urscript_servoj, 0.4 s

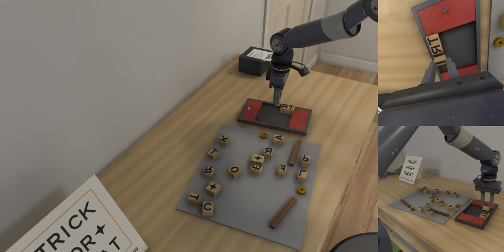R joints 4 59 60 0 61 -24, 636 -37 861, 0 -1 -100, -35 94 0, 29. Torso joints 505. Camera 138 851 1553, 58 -52 -63, -71 -70 -7
servoj([0.0629, 1.0283, 1.0456, -0.0065, 1.0679, -0.4191])
rq_move(189)
set_torso([0.505])

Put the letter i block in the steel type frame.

servoj([0.0641, 1.0691, 1.0525, -0.0066, 1.0206, -0.4199])
rq_move(209)
